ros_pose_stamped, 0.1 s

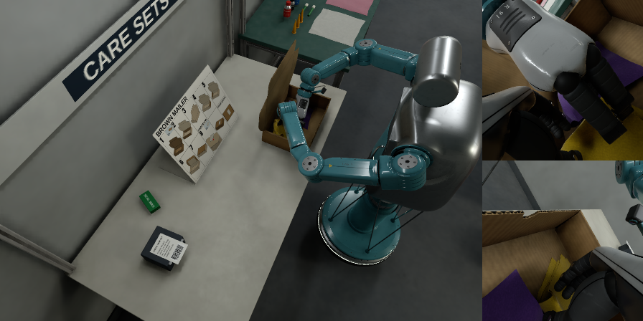R 515 -49 36, 20 5 -98, -23 97 0, 30, tips 15 24 125, 21 69 126, 4 69 125. L 584 -35 36, 20 4 -98, -22 98 0, 30, tips 15 -25 124, 21 -69 126, 4 -69 125. Base. Camera 341 915 1228, 22 -48 -85, -90 -43 0
right_pose: {position: {x: 0.5147, y: -0.0494, z: 0.0359}, orientation: {x: -0.113, y: 0.988, z: 0.014, w: 0.105}}
right_gripper: {position: 0.0298}
right_thumb: {thumb_x: 0.0153, thumb_y: 0.0244, thumb_z: 0.1245}
right_index: {index_x: 0.0209, index_y: 0.0695, index_z: 0.1257}
right_middle: {middle_x: 0.0041, middle_y: 0.0690, middle_z: 0.1254}
left_pose: {position: {x: 0.5836, y: -0.0348, z: 0.0363}, orientation: {x: -0.110, y: 0.988, z: 0.011, w: 0.104}}
left_gripper: {position: 0.0296}
left_thumb: {thumb_x: 0.0153, thumb_y: -0.0248, thumb_z: 0.1241}
left_index: {index_x: 0.0210, index_y: -0.0694, index_z: 0.1256}
left_middle: {middle_x: 0.0042, middle_y: -0.0694, middle_z: 0.1255}
base: {forward: 0.0000, left: 0.0000, turn_left: 0.000}

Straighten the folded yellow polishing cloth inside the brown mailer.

right_pose: {position: {x: 0.5144, y: -0.0485, z: 0.0259}, orientation: {x: -0.112, y: 0.988, z: 0.014, w: 0.106}}
right_gripper: {position: 0.0302}
right_thumb: {thumb_x: 0.0149, thumb_y: 0.0244, thumb_z: 0.1251}
right_index: {index_x: 0.0209, index_y: 0.0697, index_z: 0.1258}
right_middle: {middle_x: 0.0041, middle_y: 0.0696, middle_z: 0.1249}
left_pose: {position: {x: 0.5836, y: -0.0348, z: 0.0273}, orientation: {x: -0.110, y: 0.988, z: 0.011, w: 0.105}}
left_gripper: {position: 0.0300}
left_thumb: {thumb_x: 0.0155, thumb_y: -0.0245, thumb_z: 0.1241}
left_index: {index_x: 0.0210, index_y: -0.0697, index_z: 0.1251}
left_middle: {middle_x: 0.0042, middle_y: -0.0697, middle_z: 0.1259}
base: {forward: 0.0000, left: 0.0001, turn_left: 0.000}
